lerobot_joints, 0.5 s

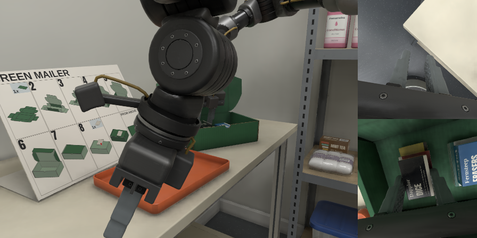R joints 97 49 -124 102 -64 -16 10, 519 -429 66, 17 -19 -97, -75 -66 0, 39. L joints 100 26 -121 128 -72 -33 22, 481 227 111, 42 8 -91, 19 -98 0, 24. Torso joints 805. Base. Camera 326 493 308, 28 -93 -23, -96 -29 -1
{"right_j1.pos": 97.3, "right_j2.pos": 49.1, "right_j3.pos": -124.0, "right_j4.pos": 102.2, "right_j5.pos": -63.6, "right_j6.pos": -15.6, "right_j7.pos": 10.4, "right_grip.pos": 35, "left_j1.pos": 99.7, "left_j2.pos": 26.2, "left_j3.pos": -121.4, "left_j4.pos": 128.5, "left_j5.pos": -72.2, "left_j6.pos": -33.0, "left_j7.pos": 21.6, "left_grip.pos": 22, "t1.pos": 805.2, "forward.pos": 0.0, "left.pos": 0.0, "turn_left.pos": 0.0}

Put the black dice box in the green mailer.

{"right_j1.pos": 96.5, "right_j2.pos": 48.9, "right_j3.pos": -124.1, "right_j4.pos": 101.7, "right_j5.pos": -63.0, "right_j6.pos": -16.0, "right_j7.pos": 10.1, "right_grip.pos": 49, "left_j1.pos": 99.7, "left_j2.pos": 26.2, "left_j3.pos": -121.4, "left_j4.pos": 128.5, "left_j5.pos": -72.2, "left_j6.pos": -33.0, "left_j7.pos": 21.7, "left_grip.pos": 22, "t1.pos": 805.1, "forward.pos": 0.0, "left.pos": 0.0, "turn_left.pos": 0.0}
